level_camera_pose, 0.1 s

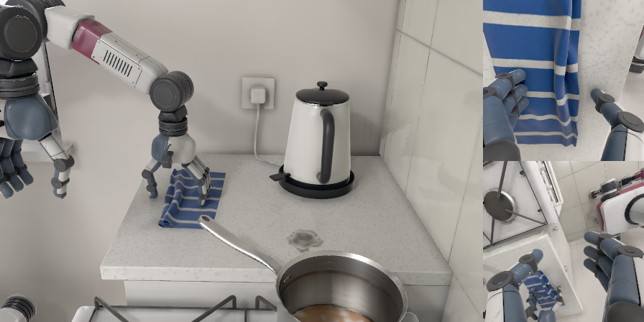R -320 333 641, 0 100 0, -96 0 29, 60, tips 0 -40 145, 23 38 147, 0 38 147, -23 38 147. L -145 488 896, -3 100 0, -99 -3 11, 93, tips 0 50 145, 23 -61 145, 0 -61 144, -23 -61 145. Camera 1416, 0 41 91, 100 0 0
R420583410500600500404500529060t500500500i500500500m500500500r500500500 L464622474497600500401497511093t500500500i500500500m500500500r500500500

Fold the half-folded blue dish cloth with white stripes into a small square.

Rt500501500r500499500 L464622474496600500401496511088t500501500i500506501m500506501r500505501
